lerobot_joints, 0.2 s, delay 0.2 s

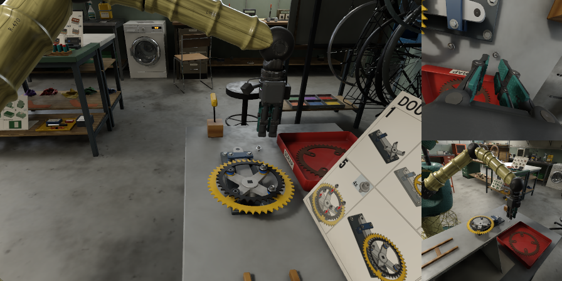R joints 127 -16 -54 92 52 -69 3, 761 -475 961, -1 0 -100, 86 51 -1, 22. Torso joints 507. Base. Camera 75 -714 1312, 74 47 -48, 53 -85 0
{"j1.pos": 127.0, "j2.pos": -15.8, "j3.pos": -53.6, "j4.pos": 91.6, "j5.pos": 52.0, "j6.pos": -69.2, "j7.pos": 2.8, "grip.pos": 20, "t1.pos": 506.8, "forward.pos": 0.0, "left.pos": 0.0, "turn_left.pos": 0.0}

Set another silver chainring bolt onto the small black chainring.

{"j1.pos": 127.4, "j2.pos": -13.5, "j3.pos": -48.4, "j4.pos": 92.2, "j5.pos": 50.2, "j6.pos": -63.6, "j7.pos": -1.4, "grip.pos": 20, "t1.pos": 506.9, "forward.pos": -0.2, "left.pos": 0.0, "turn_left.pos": 0.0}
